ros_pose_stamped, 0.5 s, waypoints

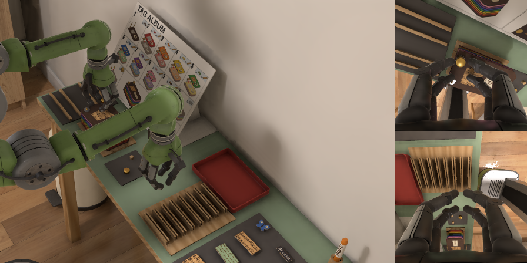R 476 -204 161, 0 0 -100, -100 -7 0, 7, tips 19 -12 146, 18 12 147, -18 12 147, -18 -12 147. L 502 217 78, 0 0 -100, 40 -92 0, 24, tips 19 20 147, 18 -20 146, -18 -20 147, -18 20 147. Base. Camera -11 -1001 1239, 43 58 -70, 84 -53 8
right_pose: {position: {x: 0.4758, y: -0.2040, z: 0.1606}, orientation: {x: -0.731, y: 0.682, z: 0.000, w: 0.002}}
right_gripper: {position: 0.0073}
right_thumb: {thumb_x: 0.0185, thumb_y: -0.0116, thumb_z: 0.1463}
right_index: {index_x: 0.0184, index_y: 0.0117, index_z: 0.1467}
right_middle: {middle_x: -0.0184, middle_y: 0.0116, middle_z: 0.1467}
right_ring: {ring_x: -0.0184, ring_y: -0.0118, ring_z: 0.1466}
left_pose: {position: {x: 0.5015, y: 0.2170, z: 0.0779}, orientation: {x: -0.979, y: -0.206, z: -0.002, w: 0.001}}
left_gripper: {position: 0.0239}
left_thumb: {thumb_x: 0.0187, thumb_y: 0.0201, thumb_z: 0.1468}
left_index: {index_x: 0.0184, index_y: -0.0198, index_z: 0.1463}
left_middle: {middle_x: -0.0184, middle_y: -0.0197, middle_z: 0.1465}
left_ring: {ring_x: -0.0184, ring_y: 0.0198, ring_z: 0.1469}
base: {forward: 0.0000, left: 0.0000, turn_left: 0.000}

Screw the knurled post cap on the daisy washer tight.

right_pose: {position: {x: 0.4758, y: -0.2039, z: 0.1606}, orientation: {x: -0.731, y: 0.682, z: 0.000, w: 0.002}}
right_index: {index_x: 0.0184, index_y: 0.0110, index_z: 0.1467}
right_middle: {middle_x: -0.0184, middle_y: 0.0120, middle_z: 0.1468}
right_ring: {ring_x: -0.0184, ring_y: -0.0119, ring_z: 0.1465}
left_pose: {position: {x: 0.5036, y: 0.2122, z: 0.0783}, orientation: {x: -0.933, y: -0.360, z: -0.001, w: 0.001}}
left_gripper: {position: 0.0115}
left_thumb: {thumb_x: 0.0187, thumb_y: 0.0114, thumb_z: 0.1468}
left_index: {index_x: 0.0184, index_y: -0.0144, index_z: 0.1463}
left_middle: {middle_x: -0.0184, middle_y: -0.0127, middle_z: 0.1465}
left_ring: {ring_x: -0.0184, ring_y: 0.0112, ring_z: 0.1470}
base: {forward: -0.0001, left: 0.0000, turn_left: 0.000}
